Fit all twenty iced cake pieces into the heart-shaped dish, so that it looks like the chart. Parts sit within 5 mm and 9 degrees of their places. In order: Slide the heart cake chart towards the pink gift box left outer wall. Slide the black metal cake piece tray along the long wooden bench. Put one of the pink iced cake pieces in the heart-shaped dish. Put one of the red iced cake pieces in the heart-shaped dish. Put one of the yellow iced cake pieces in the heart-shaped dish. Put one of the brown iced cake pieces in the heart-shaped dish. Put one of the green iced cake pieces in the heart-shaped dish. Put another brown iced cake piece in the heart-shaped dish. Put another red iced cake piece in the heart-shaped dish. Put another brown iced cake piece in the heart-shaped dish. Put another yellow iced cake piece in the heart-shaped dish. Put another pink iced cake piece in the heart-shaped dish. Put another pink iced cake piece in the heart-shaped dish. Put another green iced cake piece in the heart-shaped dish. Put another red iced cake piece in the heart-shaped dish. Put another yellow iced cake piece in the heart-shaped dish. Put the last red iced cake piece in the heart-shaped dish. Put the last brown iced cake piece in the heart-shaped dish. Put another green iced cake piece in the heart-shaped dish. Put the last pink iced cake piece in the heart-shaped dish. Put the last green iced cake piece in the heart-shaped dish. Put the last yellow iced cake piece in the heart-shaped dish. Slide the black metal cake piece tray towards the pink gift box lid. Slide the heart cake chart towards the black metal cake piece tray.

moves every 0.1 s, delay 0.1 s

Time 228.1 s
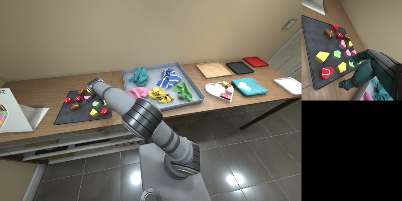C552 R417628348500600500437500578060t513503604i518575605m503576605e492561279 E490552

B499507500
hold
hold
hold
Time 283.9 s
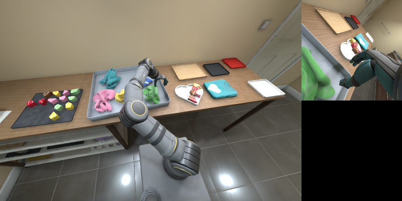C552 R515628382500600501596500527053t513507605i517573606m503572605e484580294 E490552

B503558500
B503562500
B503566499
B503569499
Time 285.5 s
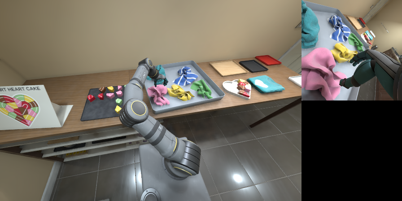C552 R515628382500600501596500527053t513507605i517573606m503572605e485580294 E490552

B503568499
B503565500
B503561500
B503557500
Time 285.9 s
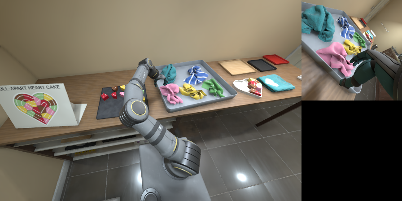C552 R515628382500600501596500527053t513507605i517573606m503572605e485580294 E490552

B502552499
B502547500
B502542500
B502537500
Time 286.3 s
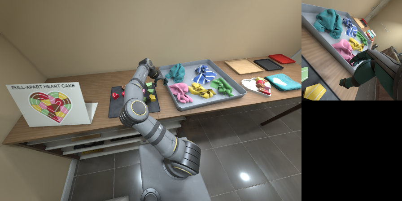C552 R515628382500600501596500527053t513507605i517573606m503572605e484580294 E490552

B501531499
B501525500
B501518500
B500512500
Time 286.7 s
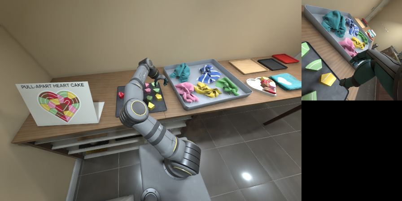C552 R515628382500600501596500527053t513507605i517573606m503572605e483580294 E490552

B500506500
hold
hold
hold
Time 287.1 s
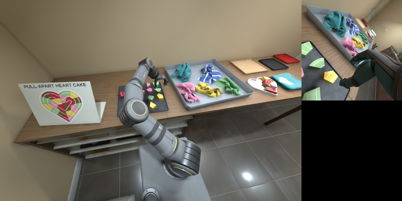C552 R515628382500600501596500527053t513507605i517573606m503572605e482580294 E490552

hold
R502504500
R503509501
R505519502
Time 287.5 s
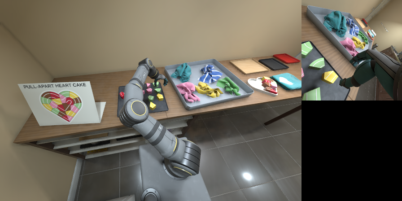C552 R515628382500600501596500527053t513507605i517573606m503572605e481580294 E490552

R507529503
R508539503
R508546502499500500500
R506547501
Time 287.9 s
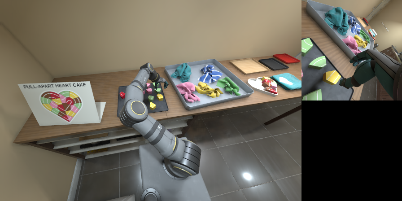C552 R517637383500600501596500527053t513507605i517573606m503572605e481582295 E490552

R504544501
R502534501
R501524501
R501514500
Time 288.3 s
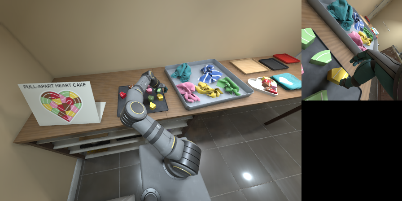C552 R518650383500600500596500527053t513507605i517573606m503572605e480587297 E490552

hold
hold
hold
R501500500
hold
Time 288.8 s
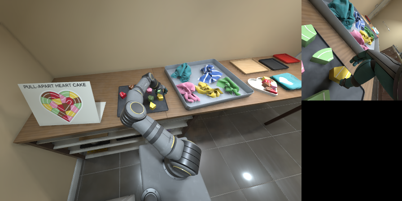C552 R518653383500600500596500527053t513507605i517573606m503572605e479589298 E490552

R501500500
R501501500
R501503500
R500506499500499500500
R500509498
R500512498
R500515498
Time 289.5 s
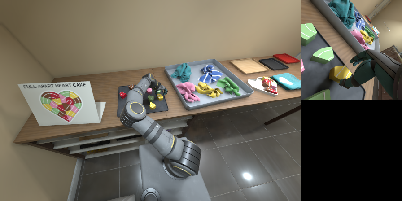C552 R518654383500600500596500528053t513507605i517573606m503572605e479589298 E490552

R501515499
R501514499
R501511500
R501508500
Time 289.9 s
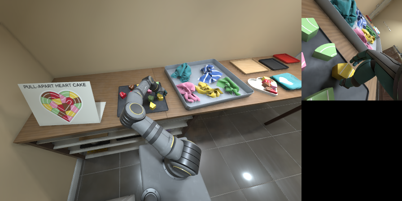C552 R518658382500600500596500528053t513507605i517573606m503572605e479591298 E490552

hold
R501502500
hold
hold
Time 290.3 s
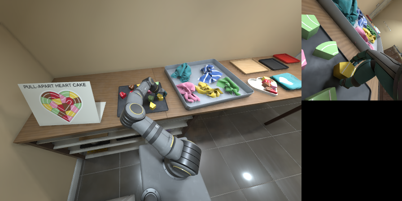C552 R518661382500600500596500528053t513507605i517573606m503572605e478592298 E490552

Rt500504500i500497500m500495500
hold
Rt500504500i500496500m500495500
Rt500504500i501496500m500495500
Rt499504500i501496500m500495500
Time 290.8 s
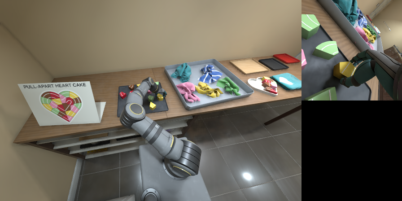C552 R518661382500600500596500528046t513510605i517570606m503567605e478592298 E490552

Rt499504500i500495500m500495500
Rt500504500i500495500m500498500
Rt500499500i500494500m500501500
Rt500503499i500498499m500499499
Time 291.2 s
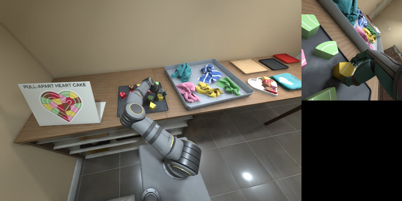C552 R518661382500600500596500528039t513513605i518565606m503563605e478592298 E490552

Rt500507499i500497499m500497499
hold
hold
R501496500
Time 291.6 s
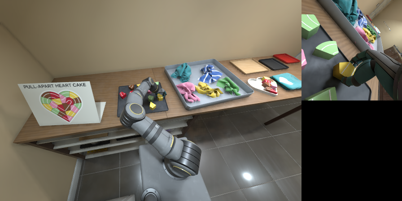C552 R518661382500600500596500528038t512513604i518564605m503563605e478592298 E490552

R501490500
R501480500e500493496
R501470500e501489494
R501460500e502485493
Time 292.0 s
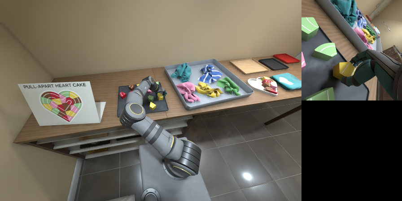C552 R518657382500600500596500528038t512513604i518564605m503563605e478591298 E490552

R501453500
R501448500
R501447500
R501450500
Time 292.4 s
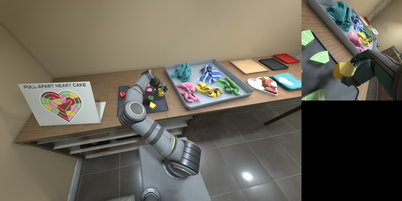C552 R518644382500600500596500528038t512513604i518564605m503563605e479586296 E490552

R501455500
R501465500
R501475500
hold
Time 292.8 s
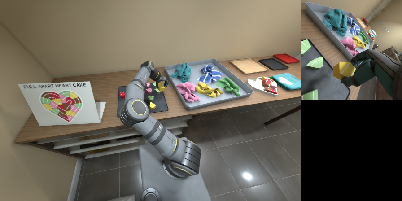C552 R517630382500600500596500528038t512513604i518564605m503563605e482580294 E490552

R501493500
hold
hold
hold
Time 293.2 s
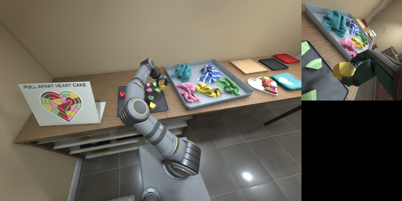C552 R518628382500600500596500528038t512513604i518564605m503563605e482579294 E490552

hold
B500497500
B500491500
B500483500
B499475500
B499468501
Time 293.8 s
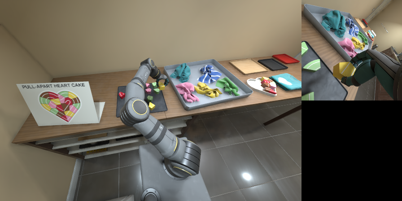C552 R518628382500600500596500528038t512513604i518564605m503563605e483579294 E490552

B499462501
B500456501
B499450500
Rt501506500 B499444501
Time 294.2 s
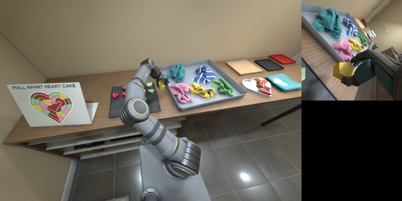C552 R518628382500600500596500528038t512513604i518564605m503563605e483579294 E490552

B499439501
B499435501
B499431501
B499428501
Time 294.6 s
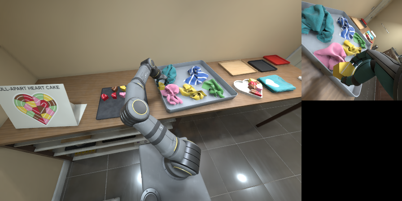C552 R518628382500600500596500528038t513513605i518564605m503563605e483579294 E490552

B499425501
B499423501
B499422501
B498422501
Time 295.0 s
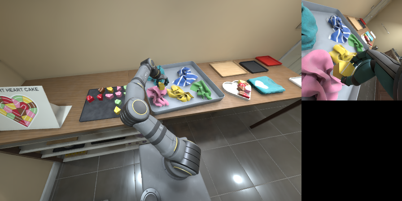C552 R518628382500600500596500528038t513513605i518564605m503563605e482579294 E490552

B498423501
B499424501
B499425501
B499427501
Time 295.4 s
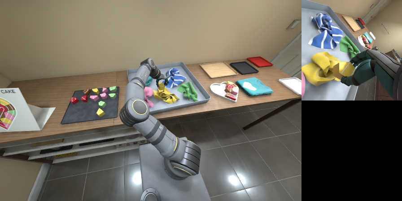C552 R517628382500600500596500528038t513513605i518564605m503563605e482579294 E490552

B499431501
B499435501
B499439501
B499443501
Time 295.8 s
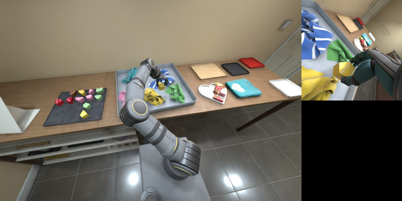C552 R517628382500600500596500528038t513513605i518564605m503563605e482579294 E490552

B499449501
B499455500
B499462500
B500468500
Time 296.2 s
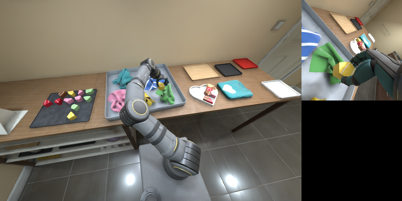C552 R517628382500600500596500528038t513513605i518564605m503563605e482579294 E490552

B500475501
B500482501
B499490500
hold
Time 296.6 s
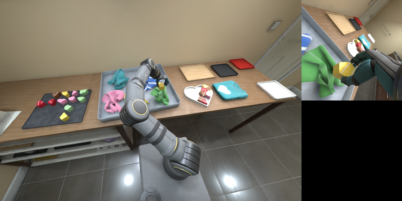C552 R517628382500600500596500528038t513513605i518564605m503563605e482579294 E490552

hold
hold
hold
hold
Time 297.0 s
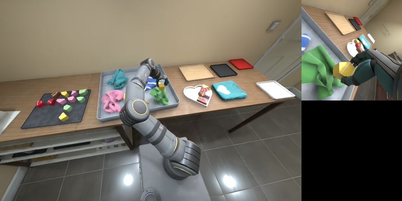C552 R518628382500600500596500528038t513513605i518564605m503563605e482579294 E490552

R506500500500499500500
R512500500500497500500
R525500499500494500500
R538501499500492500500
R551501498500489500500
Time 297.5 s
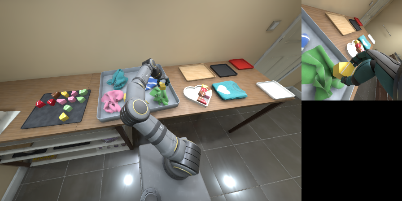C552 R520628382500600500595500530038t513513605i518564605m503563605e483578294 E490552

R560502498500487500500
R565503497500485500500
R567503497500485500500
R568503497501485500500t499506499
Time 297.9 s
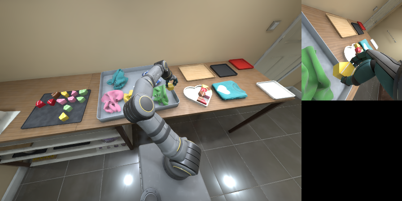C552 R537629381500600500591501542038t513513605i518564605m503563605e488572294 E490552

R567502497501485500500
R567502497501484500500
R567502497500484500500
R567502497500484500500
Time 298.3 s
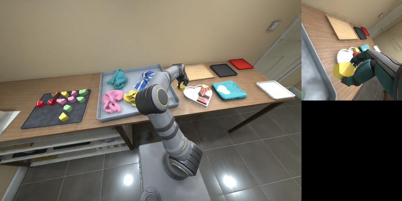C552 R557630380499600500583501556038t512513605i518564605m503563605e500564297 E490552

R567502497500485500500
R567502497501485500500
R567501497501485499500
R567501497501484499500
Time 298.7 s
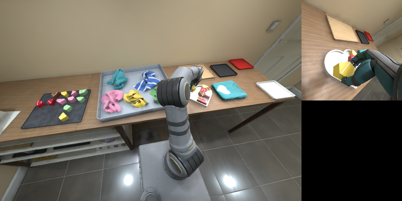C552 R577631378499600499572501569038t512513605i518564605m503563605e517558299 E490552

R567502497501484500500e555503508
R567503497501485500500
R566507497501485500500
R557520497501487500500
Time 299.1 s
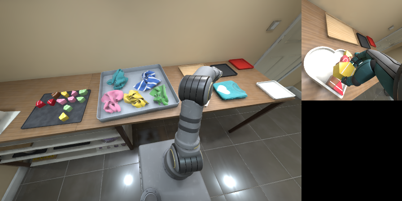C552 R597632377499600499560501580038t512513605i518564605m503563605e534558302 E490552

R546534498501489499500
R529545499t501506500
R515548500
R505541500
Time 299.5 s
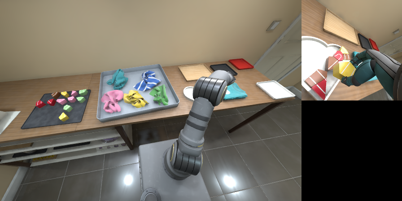C552 R613640377500600500549500587038t512513605i518564605m503563605e547564305 E490552

R501530499
R500517499
hold
hold
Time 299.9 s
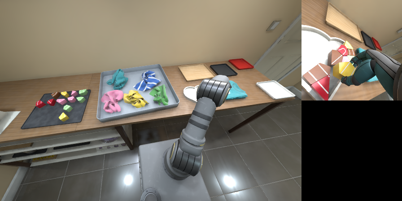C552 R614650376500600500549500587038t513513605i518564605m503563605e552567306 E490552

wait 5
R499499501
hold
hold
hold
R500500500499500500500
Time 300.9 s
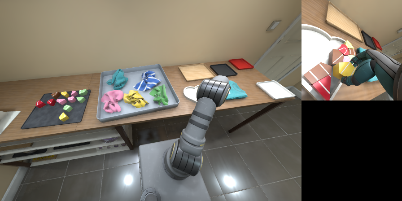C552 R614651376500600500549500587038t513513605i518564605m503563605e552567307 E490552

hold
hold
hold
hold
R501501500499499500500
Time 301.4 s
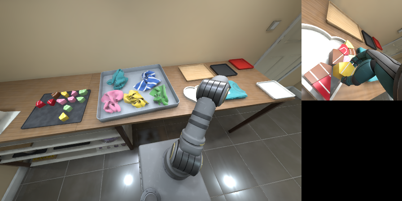C552 R614651376500600499549500587038t513513605i518564605m503563605e552568307 E490552

R501503499498499501500
R501504499
R501505499
R501506500
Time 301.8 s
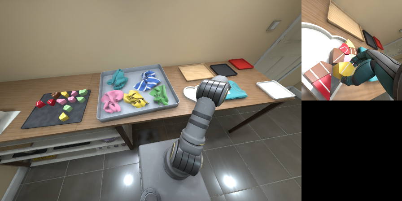C552 R614652376500600498548502588038t513513605i518564605m503563605e552568307 E490552

R500507501
R500507501
R499507502
R498505503
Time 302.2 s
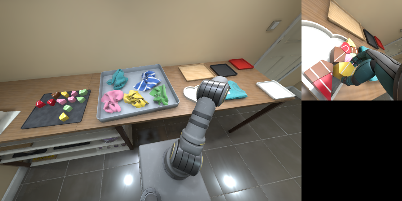C552 R614654376499600498548502588038t513513605i518564605m503563605e553569308 E490552

R497503504
R497502504
hold
R498501502
